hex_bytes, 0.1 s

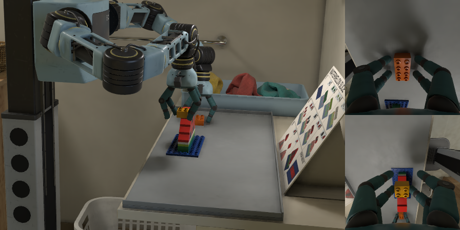R 37 414 1570, 2 100 7, -99 1 16, 46, tips 19 -25 131, 19 37 131, -19 19 131, -19 -22 131. L 111 534 1963, -1 99 -14, 100 0 -9, 45, tips 19 31 131, 19 -30 131, -19 -32 131, -19 31 131. Base. Camera 559, 1 26 97, 100 -3 0

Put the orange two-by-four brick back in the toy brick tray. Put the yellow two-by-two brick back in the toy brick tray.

8008008008008008009678008008008008008008008008008008008008008008008008008007FC800800800800800800800800800800800800800800800
